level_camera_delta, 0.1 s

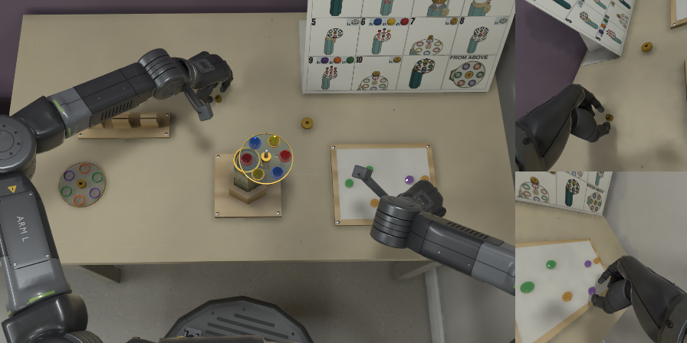R 306 1046 261, 1 100 0, 81 0 59, 14, tips 15 27 124, 15 67 126, 6 44 74, -10 40 66, -21 39 59. L -85 1059 520, -1 100 0, -75 -1 -66, 12, tips 15 -28 124, 15 -66 125, 6 -43 74, -10 -40 66, -22 -39 59. Base. Camera 1091, 1 95 31, 100 -1 0

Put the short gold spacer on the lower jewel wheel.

R500500500500500500499t500500500i500500500m500499500r500499500l500500500 L502504499500500500499t500500500i501500500m500500501r500500500l500500501 B500500500
